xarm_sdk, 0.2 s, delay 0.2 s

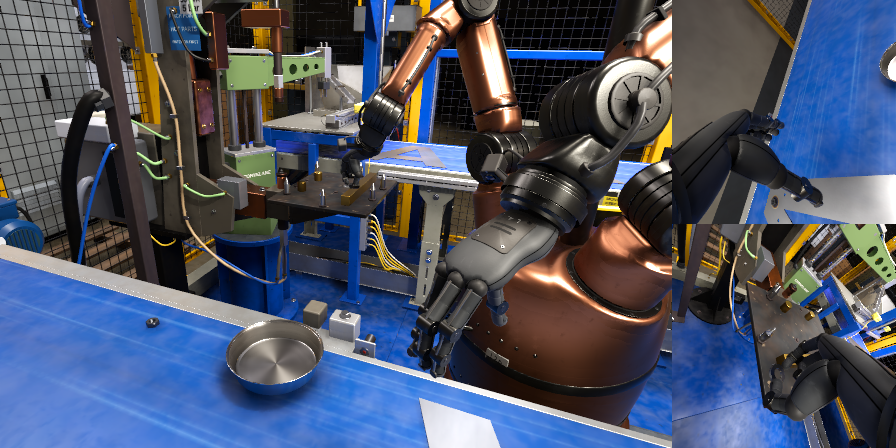R 312 -370 168, 6 0 -100, -3 -100 0, 9, tips 15 23 90, 15 54 91, 5 37 56, -8 35 50. L 499 257 239, 0 0 -100, -99 -12 0, 81, tips 13 10 103, 18 -89 104, 3 -89 105, -11 -90 102. Camera 724 482 463, -37 -84 -38, -92 40 2
right.set_servo_cartesian([311.7, -370.1, 167.9, 179.9, -3.4, -1.9])
right.set_gripper_position(100)
right.move_thumb(14.9, 23.5, 90.2)
right.move_index(14.5, 54.4, 91.5)
right.move_middle(5.1, 36.7, 56.1)
right.move_ring(-8.3, 34.9, 50.1)
left.set_servo_cartesian([499.1, 257.1, 238.6, -179.9, 0.0, -83.2])
left.set_gripper_position(850)
left.move_thumb(12.6, 10.3, 103.3)
left.move_index(17.7, -89.0, 104.3)
left.move_middle(3.4, -89.5, 105.3)
left.move_ring(-10.6, -90.1, 102.1)

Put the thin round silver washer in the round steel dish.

right.set_servo_cartesian([378.2, -289.4, 153.8, 180.4, -5.0, 12.9])
right.set_gripper_position(69)
right.move_thumb(13.9, 25.5, 90.2)
right.move_index(14.6, 51.6, 90.3)
right.move_middle(5.1, 36.7, 57.1)
right.move_ring(-8.3, 35.2, 49.9)
left.set_servo_cartesian([499.2, 256.6, 238.8, -179.9, 0.0, -83.2])
